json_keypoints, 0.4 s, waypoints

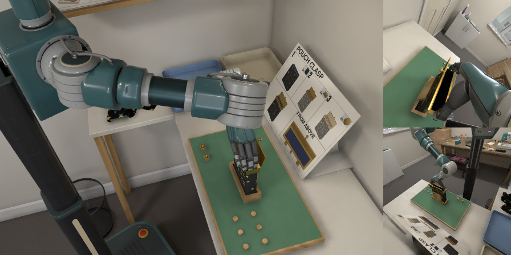R 432 -275 197, 0 -1 -100, -36 -93 1, 96, tips 15 -20 118, 21 114 120, 4 115 120, -12 115 117, -28 112 97. Base. Camera -58 -823 1066, 34 61 -72, 82 -57 -9
{"arm": {"points": [432.0, -273.7, 317.1, 452.5, -220.7, 196.6, 410.8, -329.0, 197.7], "thumb": [14.9, -20.4, 118.4], "index": [21.3, 113.7, 120.0], "middle": [3.9, 115.4, 120.3], "ring": [-12.5, 114.6, 117.3], "little": [-28.0, 111.5, 97.2]}, "base": [0.0, 0.0, 0.000]}

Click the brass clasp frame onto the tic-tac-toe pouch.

{"arm": {"points": [431.9, -276.5, 324.3, 452.9, -222.1, 204.4, 411.2, -330.3, 204.1], "thumb": [15.9, -18.3, 119.4], "index": [21.7, 112.8, 120.4], "middle": [3.9, 109.4, 123.3], "ring": [-12.6, 114.5, 116.9], "little": [-27.7, 111.2, 97.2]}, "base": [-0.1, -0.1, 0.000]}
